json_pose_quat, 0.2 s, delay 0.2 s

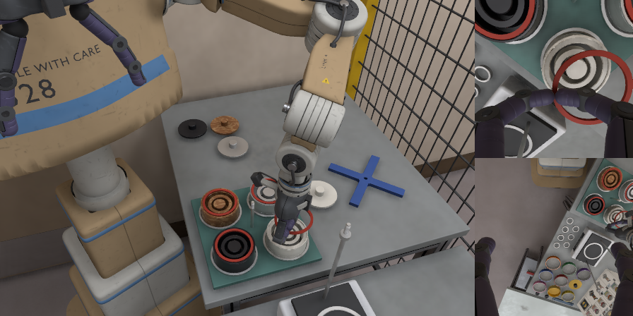R 282 -35 511, 0 0 -100, 0 100 0, 126, tips 0 -74 146, 0 74 147. L 372 249 94, 0 0 -100, -37 93 0, 0, tips 0 10 130, 0 -7 130. Base. Camera 660 -111 740, -57 45 -69, 63 78 -1
{"right": {"position": [0.282, -0.035, 0.511], "rotation": [0.001, 0.000, -1.000, 0.001], "gripper": 0.126, "thumb": [0.000, -0.074, 0.146], "index": [0.000, 0.074, 0.147]}, "left": {"position": [0.372, 0.249, 0.094], "rotation": [0.002, 0.187, -0.982, 0.001], "gripper": 0.000, "thumb": [0.000, 0.010, 0.130], "index": [0.000, -0.007, 0.130]}, "base": [0.000, 0.000, 0.000]}

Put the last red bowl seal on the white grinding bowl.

{"right": {"rotation": [0.000, 0.000, -1.000, 0.001]}, "left": {"position": [0.368, 0.237, 0.080], "rotation": [0.003, 0.221, -0.975, 0.002], "thumb": [0.000, 0.008, 0.128], "index": [0.000, -0.005, 0.129]}}
